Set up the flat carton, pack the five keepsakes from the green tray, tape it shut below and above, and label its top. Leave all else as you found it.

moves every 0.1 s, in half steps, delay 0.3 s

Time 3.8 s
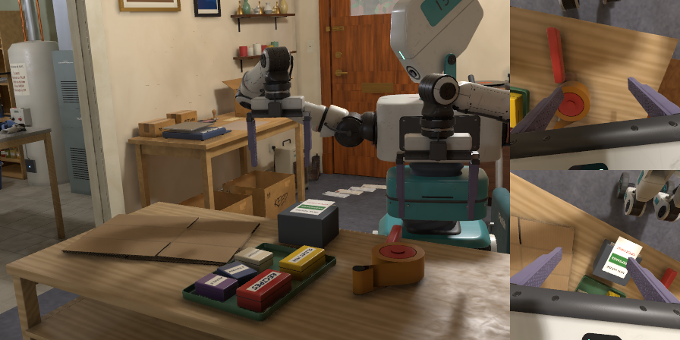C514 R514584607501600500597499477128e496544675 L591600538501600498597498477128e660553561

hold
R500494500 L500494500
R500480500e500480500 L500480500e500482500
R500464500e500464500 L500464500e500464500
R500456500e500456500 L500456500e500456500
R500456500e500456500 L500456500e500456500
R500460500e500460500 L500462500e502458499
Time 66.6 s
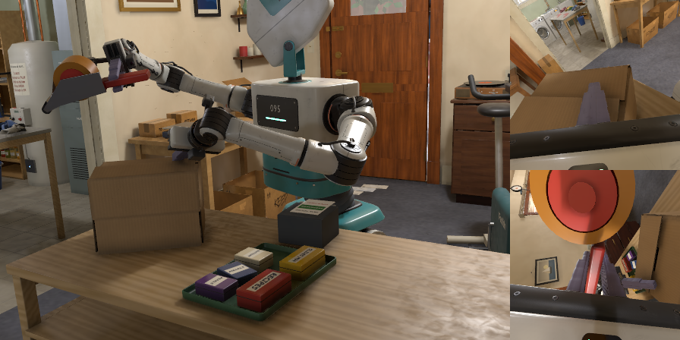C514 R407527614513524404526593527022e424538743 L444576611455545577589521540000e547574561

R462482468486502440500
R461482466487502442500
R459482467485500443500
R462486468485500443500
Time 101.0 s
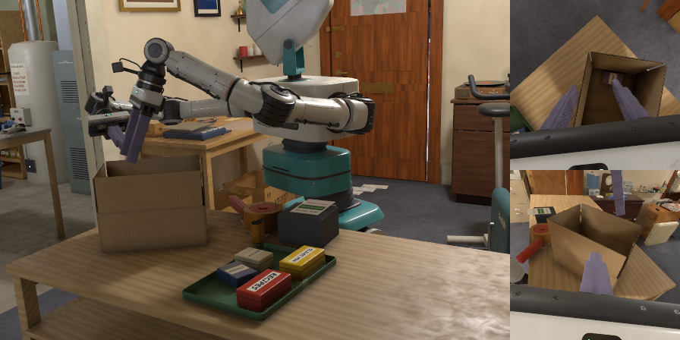C514 R406576641548541423415498447000e422565748 L422570586466593490455493589068e510543584

L576536427507440492500e548490465
L574540428505440493500e549500467
L573546431504440494500e548504470
L572550433504440494500e545508474
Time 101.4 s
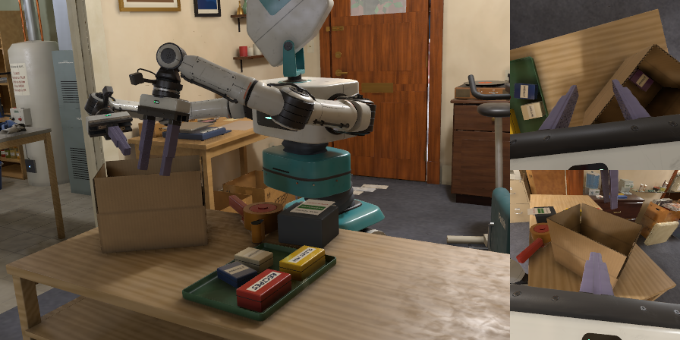C514 R406576641548541423415498447000e422565748 L442577568480597483416492554068e524543572

Re502496504 L573554435505440496500
L574558433503440496500
L575562434500440496500
L576566436500442496500
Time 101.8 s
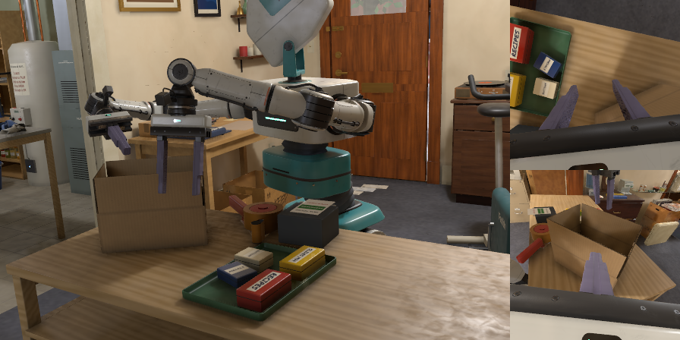C514 R406576641548541423415498447000e422565748 L459588553493598480401495510068e535545565

L576566438500444496500
L572562442498446496500
L555548457499458498500
L538532473499472498500
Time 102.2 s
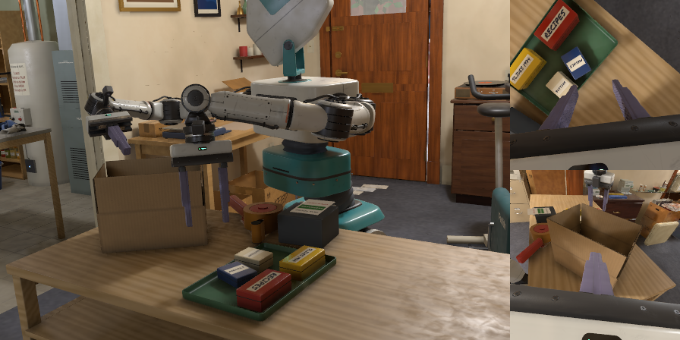C514 R406576641548541423415498447000e422565748 L475602538505598481407497464068e545552560

R500500500 L518516487499486498500
hold
L500498500
hold
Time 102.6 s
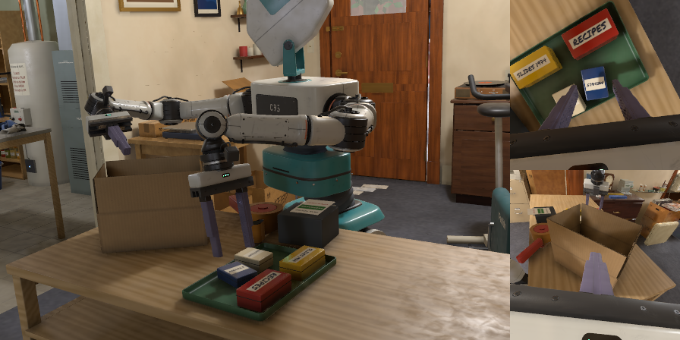C514 R406576641548541423415498447000e422565748 L486611530511598482420498440068e549555559

hold
hold
L498524501500500500497
L496546502
L496552502500500500507
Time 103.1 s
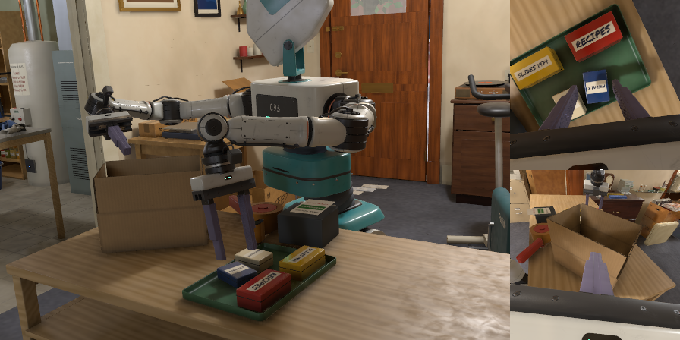C514 R406576641548541423415498447000e422565748 L487612530512598482421499439068e549556559

L496544502
L498526501
L500508500
hold
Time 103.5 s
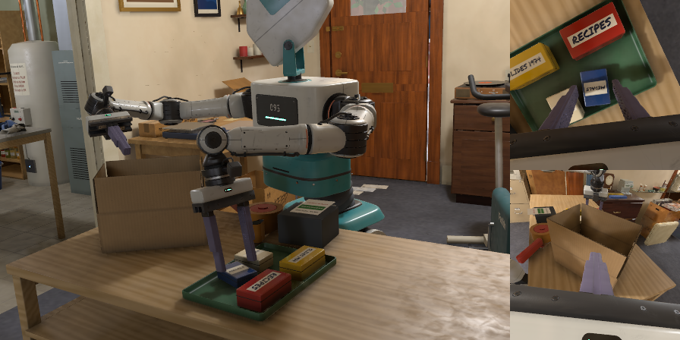C514 R406576641548541423415498447000e422565748 L486621530512598482421499439065e549560559

L500500500500500500484
hold
hold
hold
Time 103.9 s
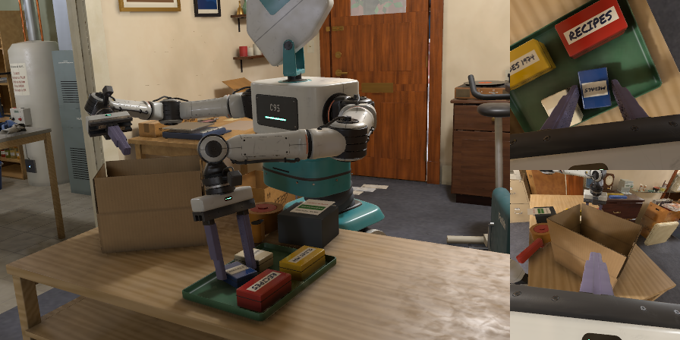C514 R406576641548541423415498447000e422565748 L486623530512598482421498439065e549560559

hold
L500500500500500500494
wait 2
L500470500
L497438504501502502500
L485414523503504505500
L468404544507506510500
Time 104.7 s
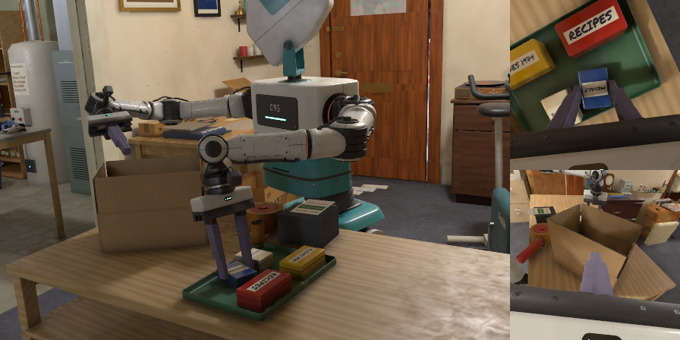C514 R406576641548541423415498447000e422565748 L486622530512598482421499439054e549559559

L457400561509510513500
L451404573511512517500e487452509
L448410581511514517500e484446512
L449416587511514517500e487442515
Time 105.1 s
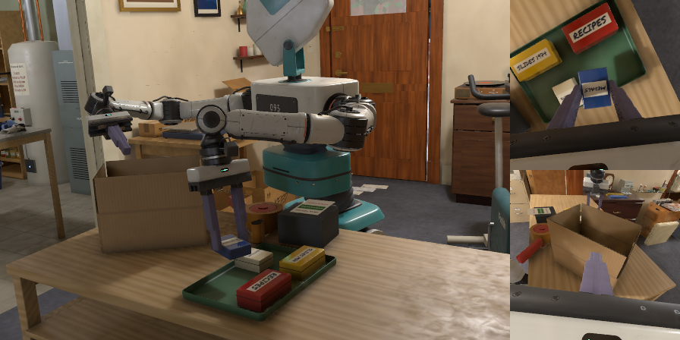C514 R406576641548541423415498447000e422565748 L481603537505599485419496442054e547552560

L450424594510514515500e479452517
L451430595506514513500e469466519
L449438601503516512500e465462524
L446444604502518508500e460454533
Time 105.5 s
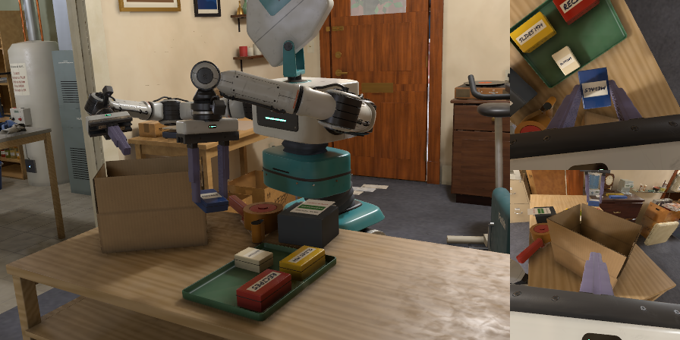C514 R406576641548541423415498447000e422565748 L470583555491599493414489450054e544540563

L450452607498518505500e451456540
L447464606494520501500e441462549
R500500500 L437484593487526491500e418458574
L427504569480530481500e401464598
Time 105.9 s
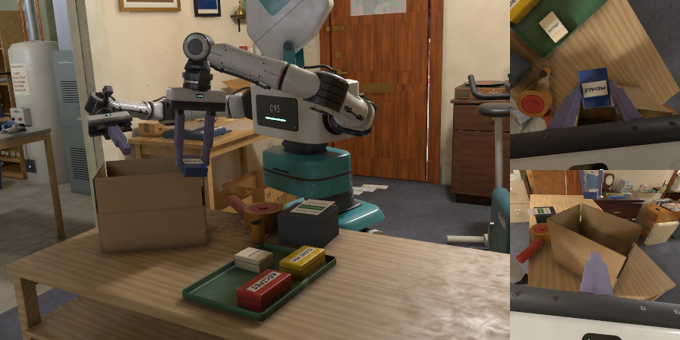C514 R406576641548541423415498447000e422565748 L459570578484599496409483462054e534531570

L429538528477528476500
L442572491477524476500
L469598482486514485500
L490608489
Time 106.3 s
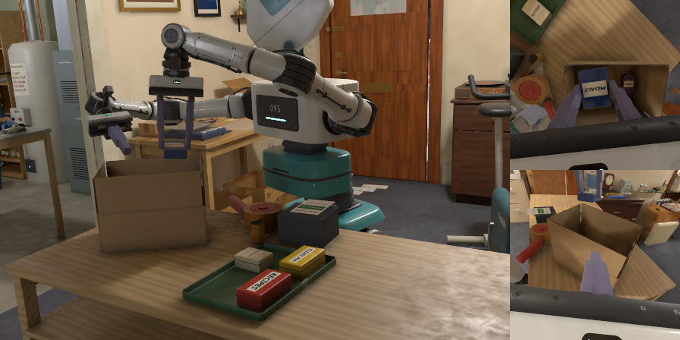C514 R406576641548541423415498447000e422565748 L444568597492599487402490483054e514525590

L502612495
L502612499
L500602500
L500590500
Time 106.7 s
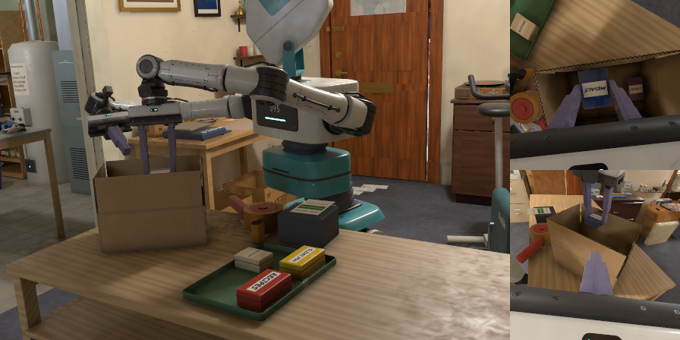C514 R406576641548541423415498447000e422565748 L438586595501598479400499492054e508533592

L501580497
L502572499
L502552499
L500532500
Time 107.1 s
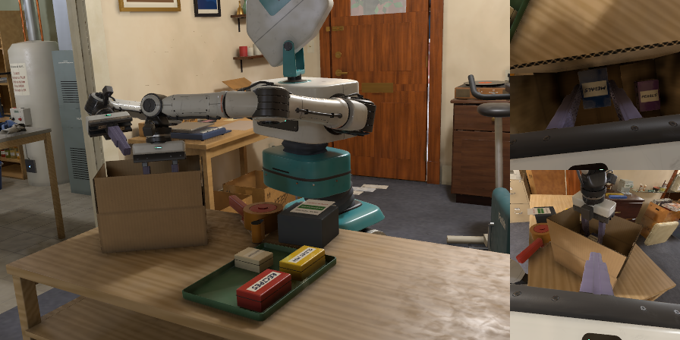C514 R406576641548541423415498447000e422565748 L438612594501598479400499492054e508545587

L500514500
hold
hold
L500500500500500500514
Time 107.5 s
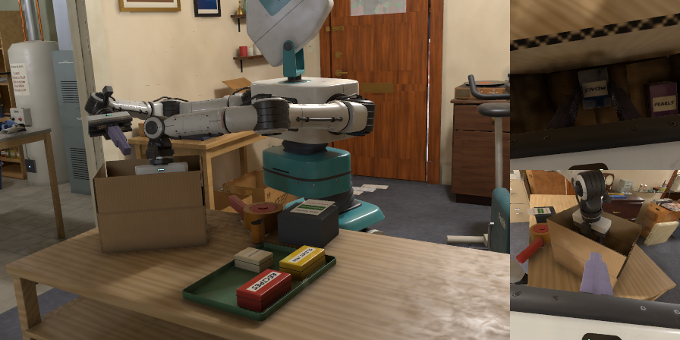C514 R406576641548541423415498447000e422565748 L439622594500598479400499492054e507550586

L500500500500500500510
hold
hold
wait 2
L500484500
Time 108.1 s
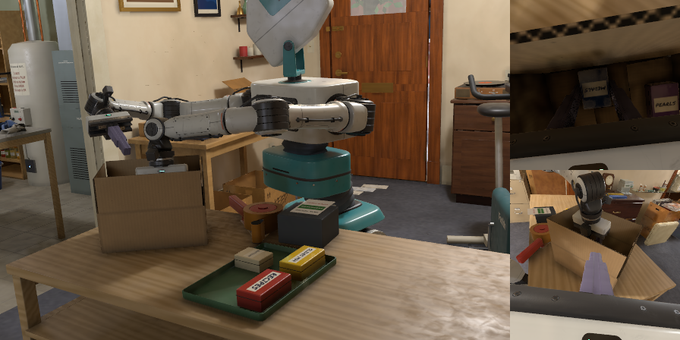C514 R406576641548541423415498447000e422565748 L439622594500598479400499492064e507550586

L500456500
L501426502
L499406503
L499392503
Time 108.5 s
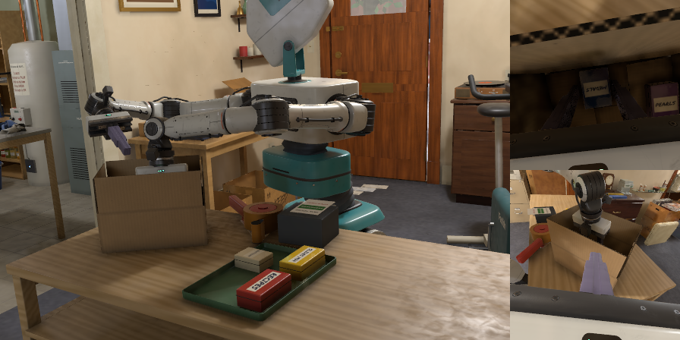C514 R406576641548541423415498447000e422565748 L439619594500598479400499492064e508547586

L500386500
L501382497
L504380498
L522400487507496501513
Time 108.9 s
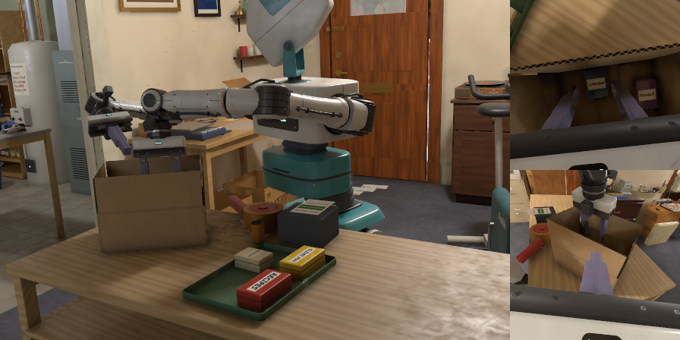C514 R406576641548541423415498447000e422565748 L439597594500598479400498492064e509536589

L556438464519488506500e561460452
L581478442527480509500e595478413
L593510435529476508500
L594534434527472505500
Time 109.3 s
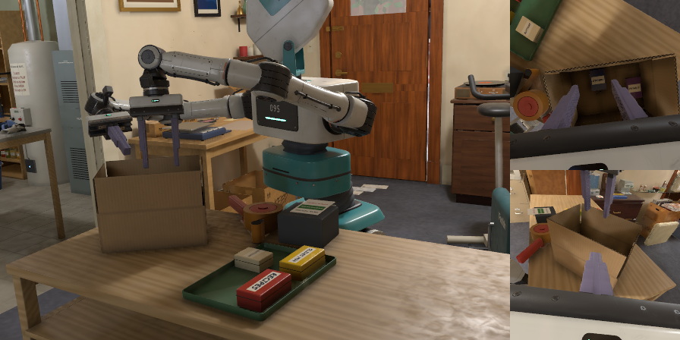C514 R406576642548541422415498447000e422565748 L442574593500599483401498489064e515526588

L590550434523466502500
L585560432519462502500
L580566432513462500500
L577572433508462498500
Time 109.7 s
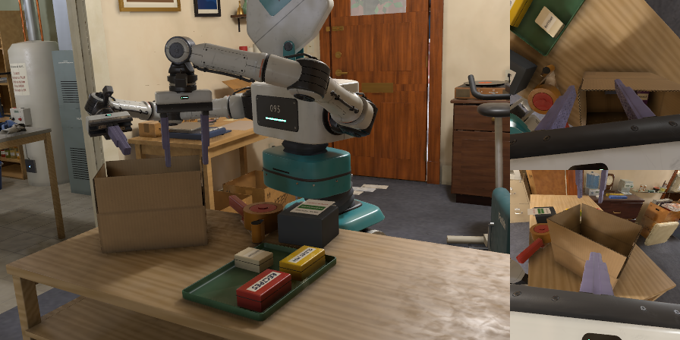C514 R406576641548541423415498447000e422565748 L462577578495600502405496469077e539531568

L572578433504460498500
L568582433502460499500
L564584435500462500500
L555572444499468498500
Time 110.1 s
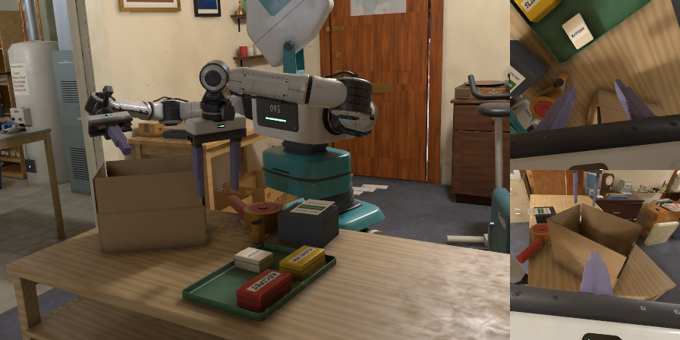C514 R406576641548541423415498447000e422565748 L480592563492599509419499442077e559541559

L540554458499476498500
L523532475497486499500
L511512490
L501502497
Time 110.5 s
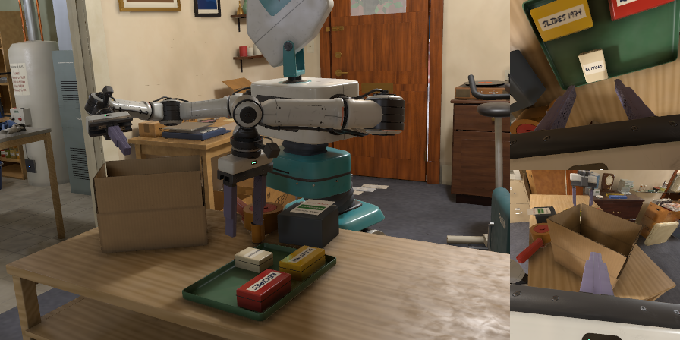C514 R406576641548541423415498447000e422565748 L493609550490599507437499422077e572549557

hold
hold
L498516501
L498532501
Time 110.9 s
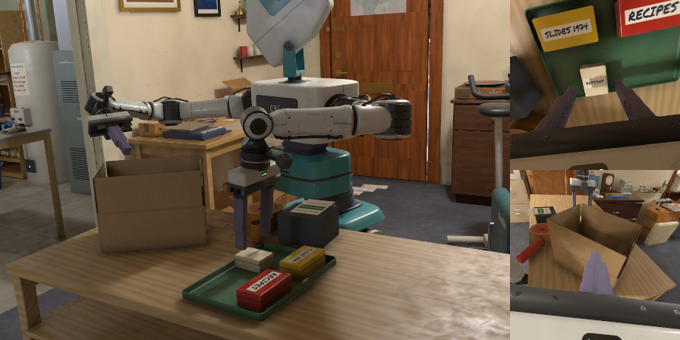C514 R406576641548541423415498447000e422565748 L495612548490599506440499420077e573550557

L500540500
L500540500
L501536502
L501530502
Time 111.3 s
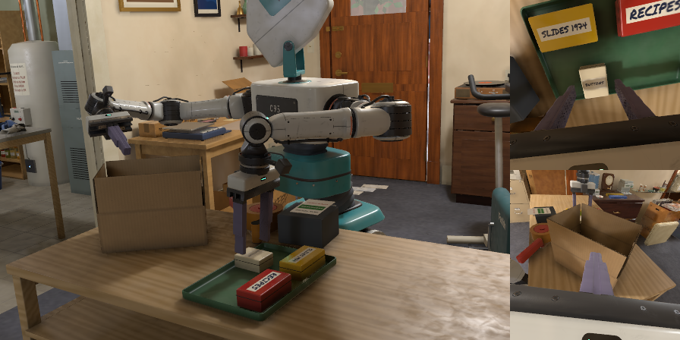C514 R406576641548541423415498447000e422565748 L494617548490599506440499420077e573552557

L500518500
hold
hold
L500498500500500500472
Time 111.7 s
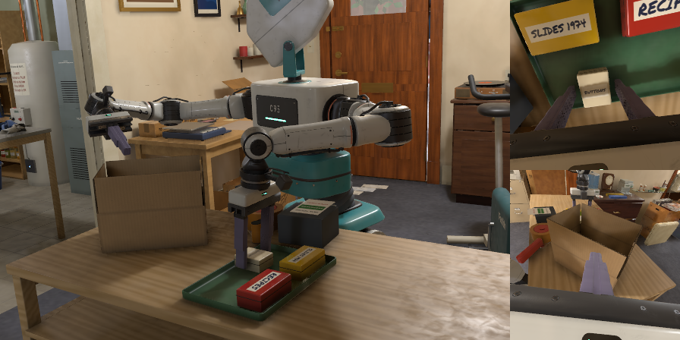C514 R406576641548541423415498447000e422565748 L494624548490599506440499420077e573554557

hold
hold
hold
hold
hold
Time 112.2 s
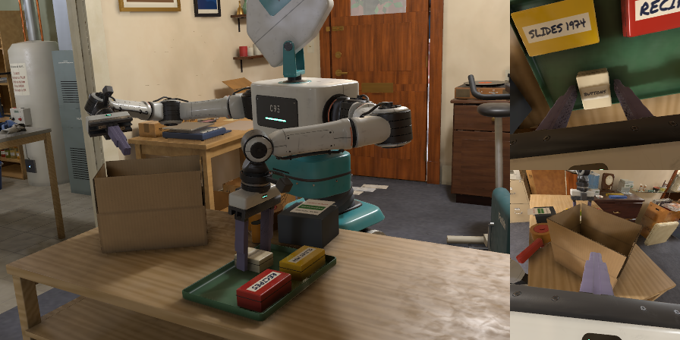C514 R406576641548541423415498447000e422565748 L494624548490599506440499420055e573554557

L500500500500500500493
L500500500500500500504
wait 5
L500470500
L497436504499500503500
L485408519497502508500
L472396534495506512500
L461392548492510515500e498462505
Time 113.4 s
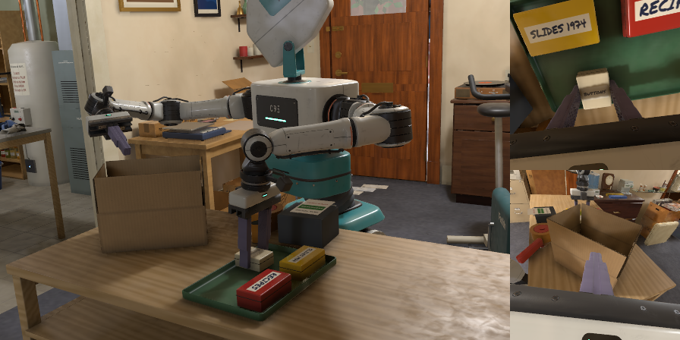C514 R406576641548541423415498447000e422565748 L494620548490599506440498420054e573552557

L455394558491514518500
L448400566491516518500
L441408571490518516500
L435418576490520512500
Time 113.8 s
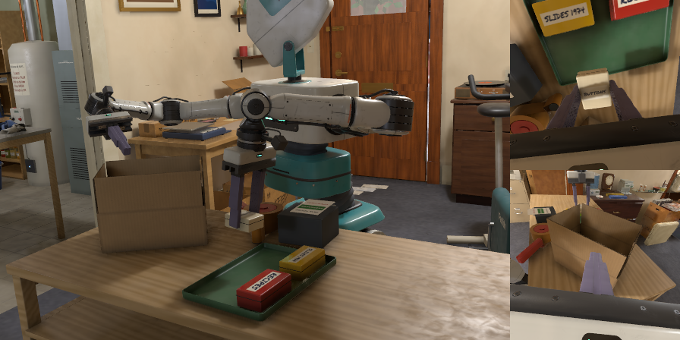C514 R406576641548541423415498447000e422565748 L489600555481598502438490423054e573546558

L432428580490524507500
L425442584492528502500e418452524
L418454587495532498500e405456533
L415472591496536493500e392464544
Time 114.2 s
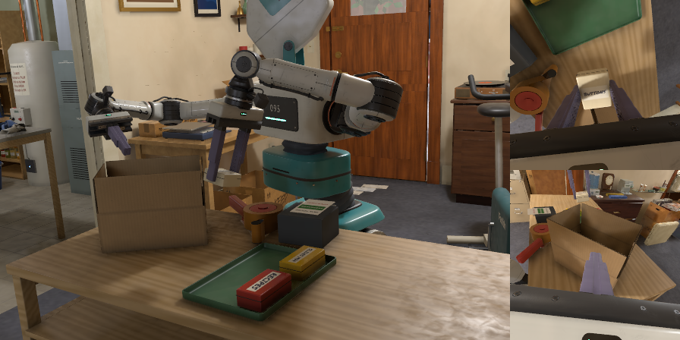C514 R406576641548541423415498447000e422565748 L475577573470595497428475435054e561535561

L415488595498538487500
L418502596502540481500
L420514595505542478500
L427536587506538477500
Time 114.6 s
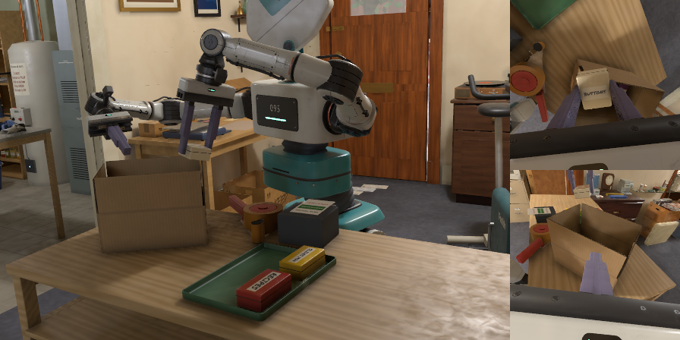C514 R406576641548541423415498447000e422565748 L457569592474597501413477457054e536527571

L440558574506532479500
L465586542504518489500
L486606512501506497500
L498614496
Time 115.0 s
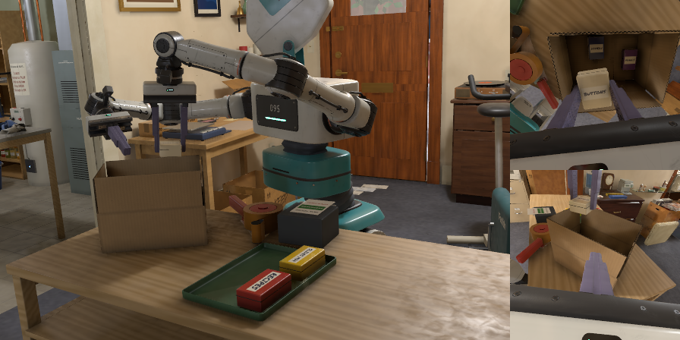C514 R406576641548541423415498447000e422565748 L442572610492599510402493482054e515528587

L501610497
L502600499
L502590499
L499582498
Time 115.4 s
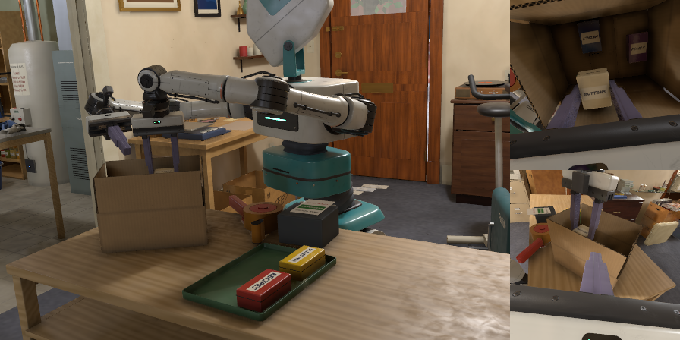C514 R406576641548541423415498447000e422565748 L437594616498599512400499491054e508539589

L498572501
L498552501
L500530500
L502514499
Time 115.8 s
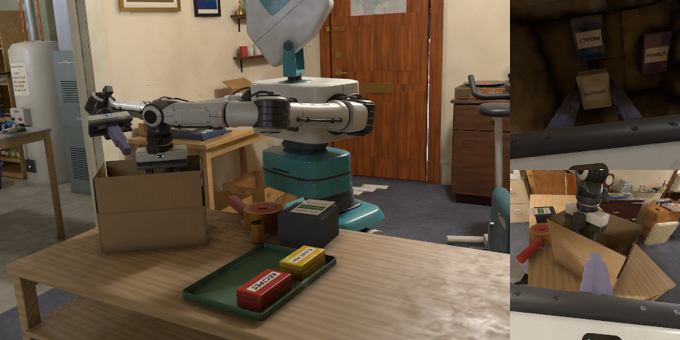C514 R406576641548541423415498447000e422565748 L437615616498599512400499491054e508549586

hold
hold
L500500500500500500515
L500500500500500500510
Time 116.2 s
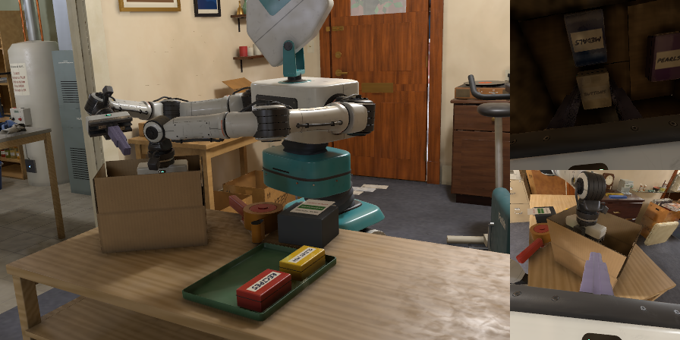C514 R406576641548541423415498447000e422565748 L437624616498599512400499491054e507553585

hold
hold
L500494500
L499468498
L499438498
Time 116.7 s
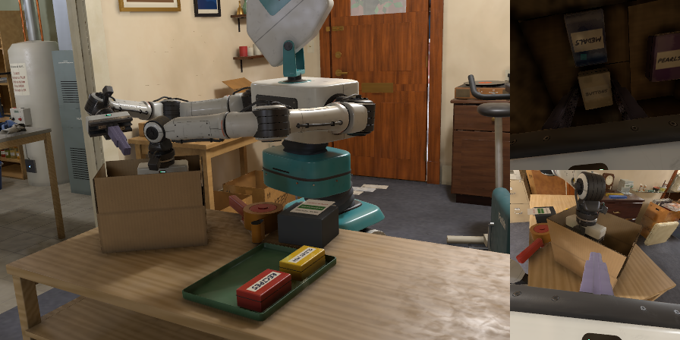C514 R406576641548541423415498447000e422565748 L437624616498599512400499491069e507553585

L500412500
L501394502
L502384499
L502380499
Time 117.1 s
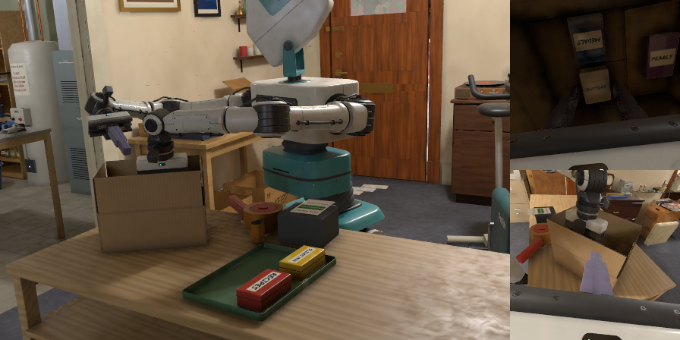C514 R406576641548541423415498447000e422565748 L437614616498599512400499491064e508547586

L502378499500502500500
L505384488499508503540
L519420448496526506540
L533462408495546512540
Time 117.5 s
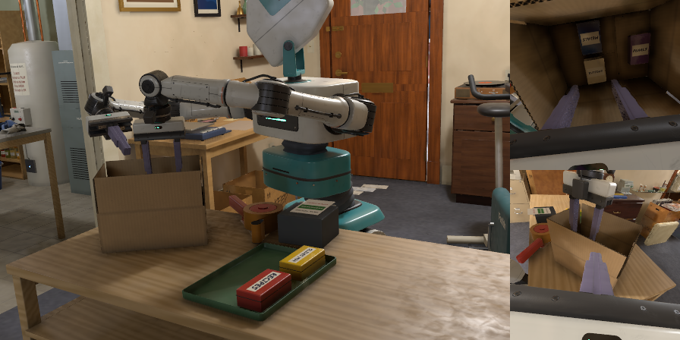C514 R406576641548541423415498447000e422565748 L437588615498599512400499491064e508534591

L541490384495556513540
L547502381494560514540
L554510387493562512539
L560514390492562511500
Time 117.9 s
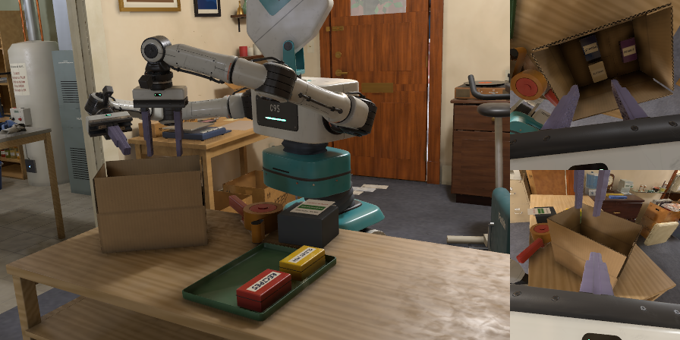C514 R406576641548541423415498447000e422565748 L441573604494599510401493511066e513530587

L571518394491562509500
L578524400491562509500
L582528408492560506500
L587532413492560506500
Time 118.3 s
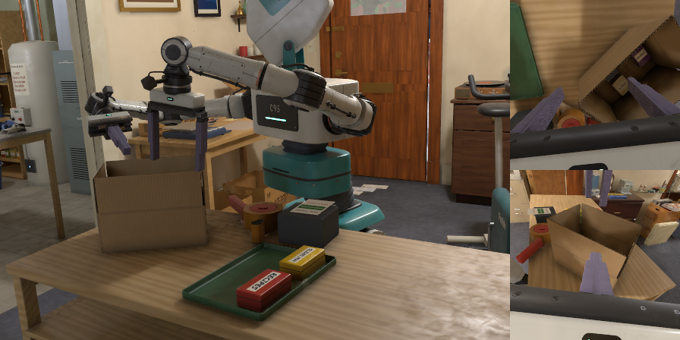C514 R406576641548541423415498447000e422565748 L454575575488599509422485560127e534536568

L591540422492562506500e592530470
L595544431492562506500
L601550442492562506500
L602556450494562505500
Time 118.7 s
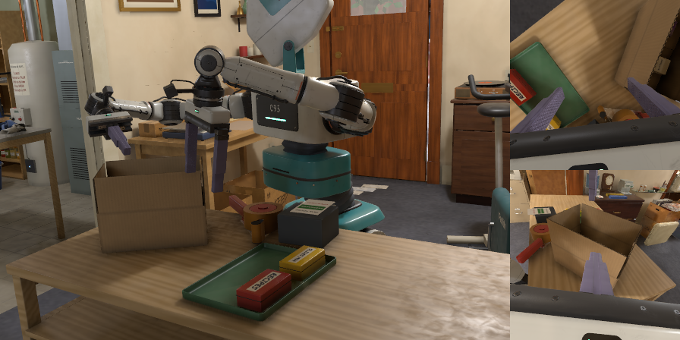C514 R406576641548541423415498447000e422565748 L473582554486599509459486590127e555543559

L602560459494562505500
L600564469495562507500
L597566479495560507500
L590566487495556509500
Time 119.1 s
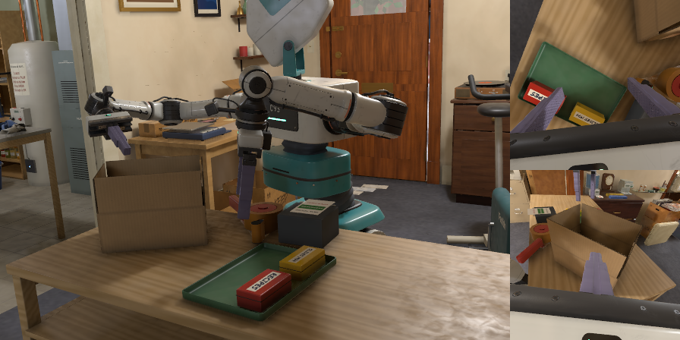C514 R406576641548541423415498447000e422565748 L495594542485598510507491599127e577552558

L570554492496544506500
L547536495497530504500
L523518497498516501500
L506504499500504500500
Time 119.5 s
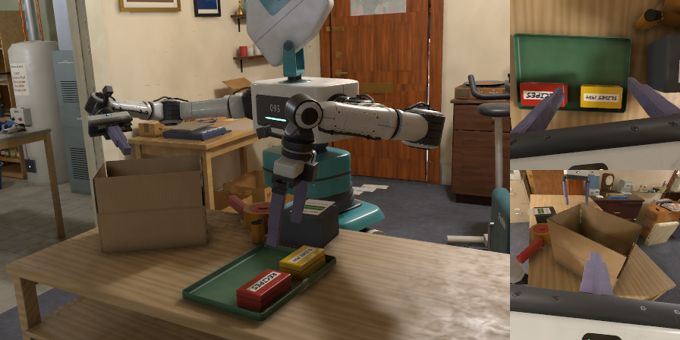C514 R406576641548541423415498447000e422565748 L515608537484598513549497587127e596558562

hold
hold
L500522500
L500542500
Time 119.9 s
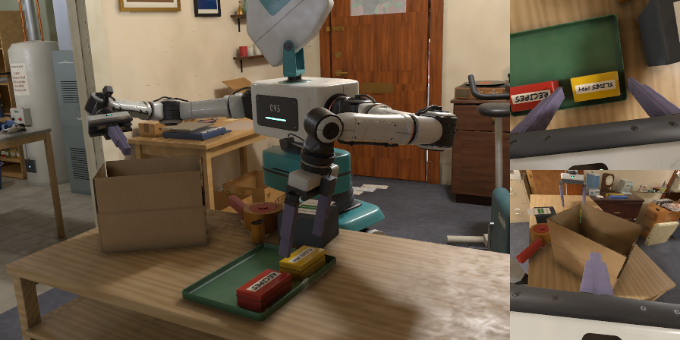C514 R406576641548541423415498447000e422565748 L520611537484598514558498582127e598558563

L500546500
L500540500
L500524500
hold
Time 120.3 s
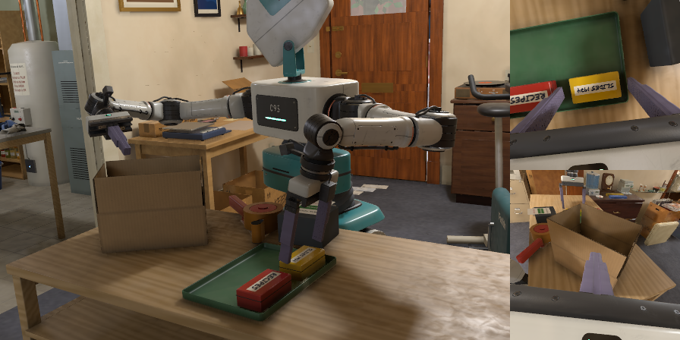C514 R406576641548541423415498447000e422565748 L520617537484598514558498582127e599559563

hold
L500500500500498500472
hold
L501500502500500500500
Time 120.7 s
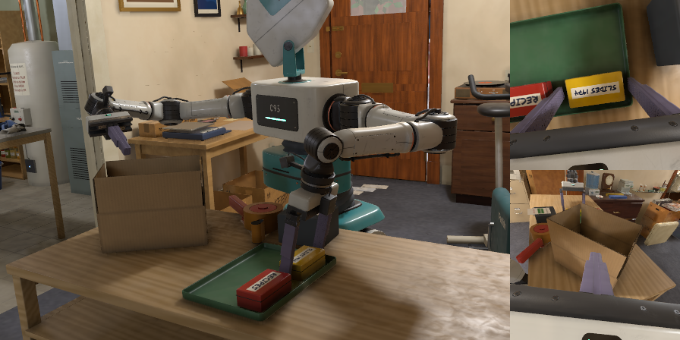C514 R406576641548541423415498447000e422565748 L519622537484598514558498582127e599560563

hold
hold
hold
hold
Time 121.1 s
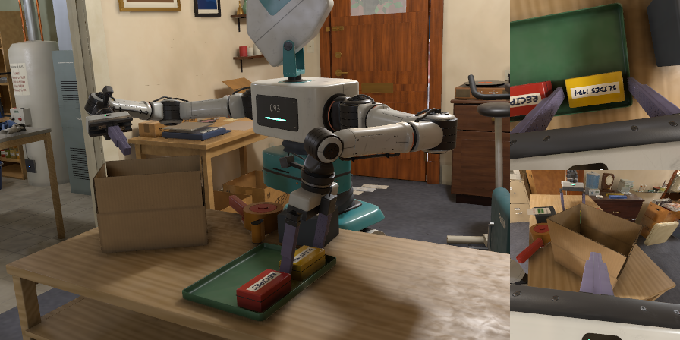C514 R406576641548541423415498447000e422565748 L520622537484598513557498582118e599560563

L498500501500500500494
hold
hold
hold
L499468498
